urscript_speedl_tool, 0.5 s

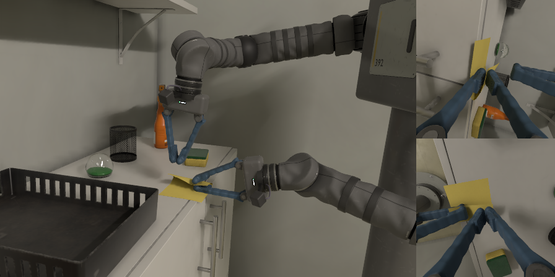R -62 236 778, -11 99 2, -96 -11 26, 0. L -8 295 770, -94 22 26, -22 -97 5, 1. Camera 1113, 1 23 97, 100 -5 0

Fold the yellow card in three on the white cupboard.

speedl(in_tool([-0.031, -0.028, 0.074, 0.00, 0.00, 0.00]), a=5) # right
rq_move(255) # right
speedl(in_tool([0.000, 0.000, 0.000, 0.00, 0.00, 0.00]), a=5) # left
rq_move(255) # left
